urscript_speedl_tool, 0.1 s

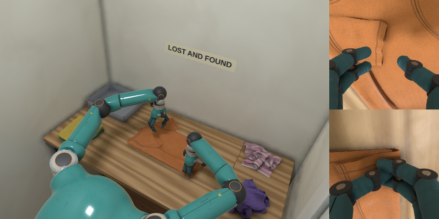R 168 1069 821, 0 100 -1, -58 0 -82, 0, tips 0 2 138, 12 -1 141, -12 -1 140. L 2 986 1063, 0 100 0, 87 0 49, 35, tips 0 27 146, 12 -25 147, -12 -25 147. Base. Camera 1885, 2 63 78, 100 -4 0

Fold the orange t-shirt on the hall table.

speedl(in_tool([0.001, 0.014, 0.000, 0.00, 0.00, 0.00]), a=5) # right
rq_move(228) # right
set_thumb([0.000, 0.000, 0.000]) # right
set_index([0.000, 0.000, 0.000]) # right
set_middle([0.000, 0.000, 0.000]) # right
speedl(in_tool([0.000, 0.000, 0.000, 0.00, 0.00, 0.00]), a=5) # left
rq_move(184) # left
set_thumb([0.000, 0.000, 0.000]) # left
set_index([0.000, 0.000, 0.000]) # left
set_middle([0.000, 0.000, 0.000]) # left
set_base([0.000, 0.000, 0.00])
